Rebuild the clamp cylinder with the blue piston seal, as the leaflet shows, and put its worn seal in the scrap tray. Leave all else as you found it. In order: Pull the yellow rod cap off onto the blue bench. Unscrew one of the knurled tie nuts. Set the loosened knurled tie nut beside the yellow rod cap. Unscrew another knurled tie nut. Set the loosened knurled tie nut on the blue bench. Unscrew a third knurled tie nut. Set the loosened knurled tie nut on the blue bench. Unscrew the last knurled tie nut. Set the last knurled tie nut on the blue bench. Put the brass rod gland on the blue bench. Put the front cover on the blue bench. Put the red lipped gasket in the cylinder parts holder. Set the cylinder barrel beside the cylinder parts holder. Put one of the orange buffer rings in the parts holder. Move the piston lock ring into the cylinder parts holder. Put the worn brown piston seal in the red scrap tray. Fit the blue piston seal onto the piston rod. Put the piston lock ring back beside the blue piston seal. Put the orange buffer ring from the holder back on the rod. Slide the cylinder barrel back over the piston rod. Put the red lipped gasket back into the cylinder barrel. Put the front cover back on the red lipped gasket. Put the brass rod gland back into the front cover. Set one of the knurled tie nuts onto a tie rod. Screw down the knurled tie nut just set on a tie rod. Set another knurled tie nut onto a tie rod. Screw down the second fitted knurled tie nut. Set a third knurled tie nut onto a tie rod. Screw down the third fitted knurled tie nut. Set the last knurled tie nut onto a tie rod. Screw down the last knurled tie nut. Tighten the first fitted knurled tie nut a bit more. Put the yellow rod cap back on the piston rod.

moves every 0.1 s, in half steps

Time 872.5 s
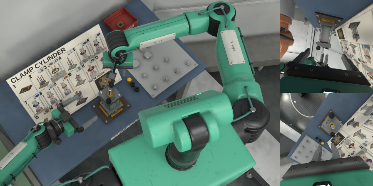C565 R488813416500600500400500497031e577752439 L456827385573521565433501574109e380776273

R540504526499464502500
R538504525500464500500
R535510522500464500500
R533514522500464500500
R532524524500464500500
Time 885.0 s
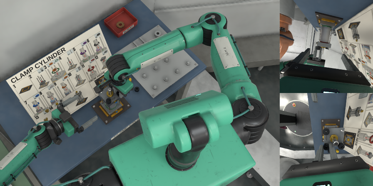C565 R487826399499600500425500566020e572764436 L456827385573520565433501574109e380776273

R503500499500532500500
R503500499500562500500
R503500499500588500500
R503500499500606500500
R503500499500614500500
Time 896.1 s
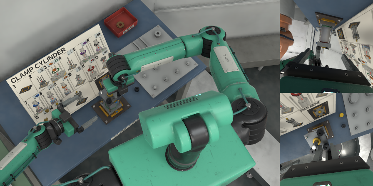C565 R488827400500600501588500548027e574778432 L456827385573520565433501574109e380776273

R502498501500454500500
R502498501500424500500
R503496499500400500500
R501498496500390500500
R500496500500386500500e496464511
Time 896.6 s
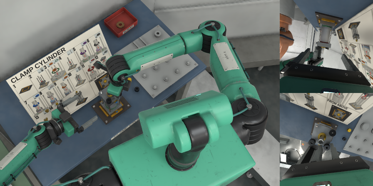C565 R487827399500600501526499596027e573773434 L456827385573520565433501574109e380776273

R502498501500386500500e497466509
R504498501500386500500e499470508
R504500499500388500500
R503498499500392500500
R503498499500416500500
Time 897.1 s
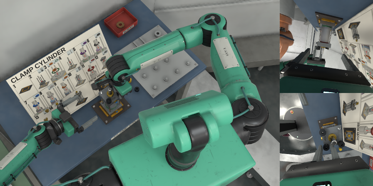C565 R487827400499600500433499574027e572765436 L456827385573520565433501574109e380776273

R503498499498458499500
hold
hold
R503498499499500502491
hold
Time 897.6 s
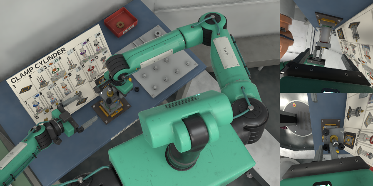C565 R487827399499600499425500566020e572764436 L456827385573520565433501574109e380776273

hold
hold
R503498499500518500500
R503498499500548500497
R503498499500576500500
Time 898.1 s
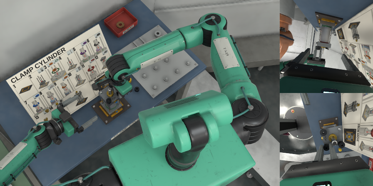C565 R487827400499600500442500582020e573765436 L456827385573520565433501574109e380776273

R503498499500598500500
R503498497500610500500
R505498497500614500500
R505498497500614500500
R505498497500616500500
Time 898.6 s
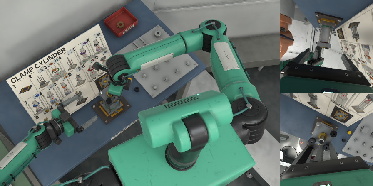C565 R487827400499600501538500593020e574772434 L456827385573520565433501574109e380776273

R505498497500612500500
R503498497500608500500
R503498497500584500500e499516496
R503498497500542500500
hold
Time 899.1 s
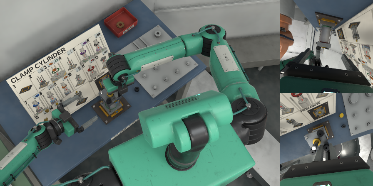C565 R488827400500600501588500547020e574777433 L456827385573520565433501574109e380776273

hold
R503498497500498500507
hold
hold
hold
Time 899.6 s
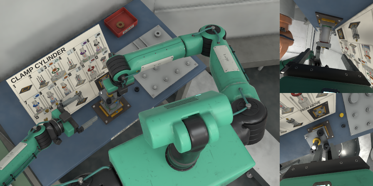C565 R488827399500600501588500547027e574777433 L456827385573520565433501574109e380776273

R502498501500494500500
R502498501500470500500
R503498499500438500500
R503498499500410500500
R503498499500394500500
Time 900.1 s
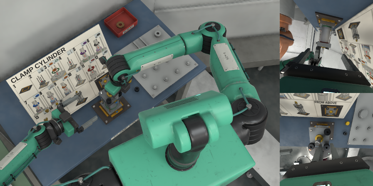C565 R487827400500600501554499584027e574774434 L456827385573520565433501574109e380776273

R502498501500388500500
R503498499500386500500
R503498499500386500500
R502496501500386500500
R504498499498390499500
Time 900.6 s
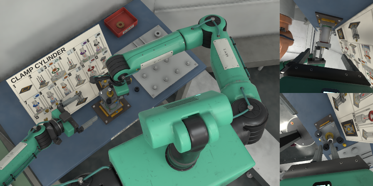C565 R487826400499600500455499589027e573767436 L456827385573520565433501574109e380776273

R503498499498400499500
R504498499500438500500
R503496499499476502500
R503498499
R503500499500500500491
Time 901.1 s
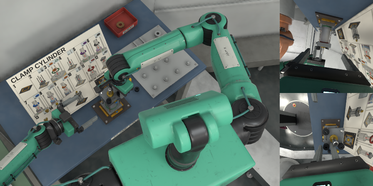C565 R487826400499600499425500566025e573764436 L456827385573520565433501574109e380776273

hold
hold
hold
R503498499500506500497
R503498499500532500500
R503498499500562500500
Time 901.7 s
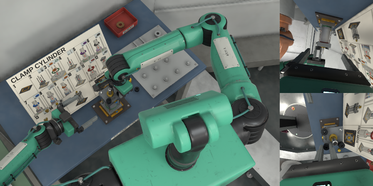C565 R487826400500600500436500577020e573764436 L456827385573520565433501574109e380776273

R503498499500588500500
R501498498500606500500
R501498498500614500500
R503498499501614503500
R503498499502614501500
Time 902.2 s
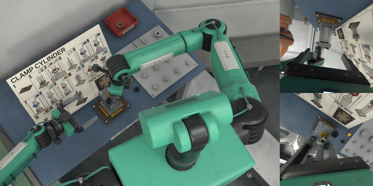C565 R487826400499600501528500596020e574771435 L456827385573520565433501574109e380776273

R503500499500614500500e503522492
R503500499500612500500
R503500499500600500507
R503500499500562500500
R503500499500524500500
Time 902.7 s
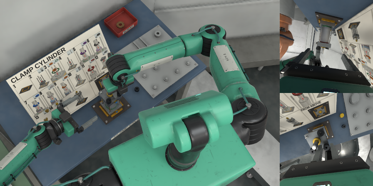C565 R488827400500600501588499548027e574777433 L456827385573520565433501574109e380776273

hold
R503498499500494500500
R503498499499468502500
R503498499499438502500
R503498499500412500500
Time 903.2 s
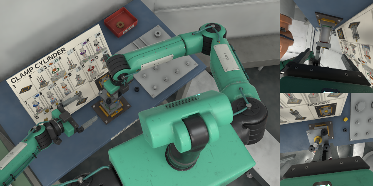C565 R487827400500600500570500572027e574775433 L456827385573520565433501574109e380776273

R503498499500394500500
R503496499502386501500
R504498499500386500500
R504498499500386500500
R503498499499386502500
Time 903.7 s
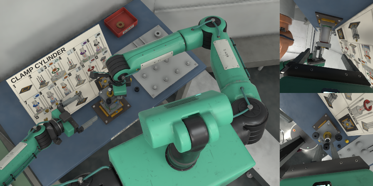C565 R487826400499600501475499597027e573768435 L456827385573520565433501574109e380776273

R503498499500390500500
R502498501500400500500
R502498501500436500500
hold
hold
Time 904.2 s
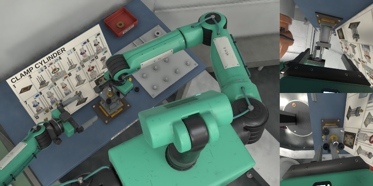C565 R487826400499600500425500566027e573764436 L456827385573520565433501574109e380776273

R503500499500500500490
hold
hold
R503498499
R503498499500506500500
R503498499500532500500
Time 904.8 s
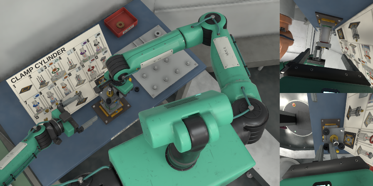C565 R487827400499600500426500567020e572764436 L456827385573520565433501574109e380776273

R503498499500562500500
R503498499499588502500
R503500499499606502500
R503498499500614500500
R503498499500614500500e500522494
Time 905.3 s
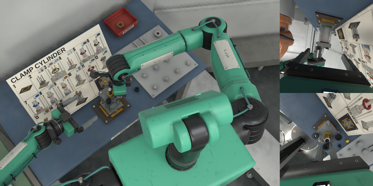C565 R487827400499600500498500600020e573769435 L456827385573520565433501574109e380776273

R503498499500614500500e502522494
R503498499500614500500e503526492
R503498499500610500500
R503498499500600500500
R503498499500562500500
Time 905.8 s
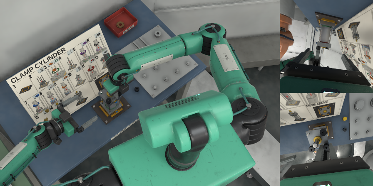C565 R488827400500600501583500556020e574776433 L456827385573521565433501574109e380776273

R501498496500524500500
hold
hold
R503498499500498500507
hold
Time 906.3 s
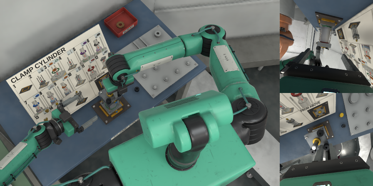C565 R487827400500600501588499547027e574777433 L456827385573520565433501574109e380776273

hold
hold
R503500499499496502500
R503498499499470502500
R504498499502438501500
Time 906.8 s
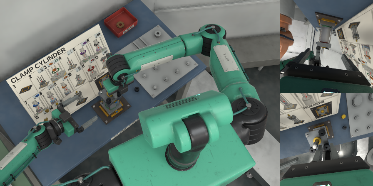C565 R487826400500600500580500560027e574776433 L456827385573520565433501574109e380776273

R504498501502412501500
R503500499500394500500
R502498501500386500500
R503498499500386500500
R503498499500386500500
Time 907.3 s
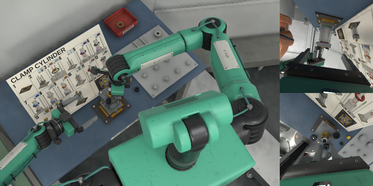C565 R487827400499600500495499600027e573769435 L456827385573520565433501574109e380776273

R503498499500386500500
R504498499500390500500
R504498499500400500500
R504498499500438500500
R503498499500476500500
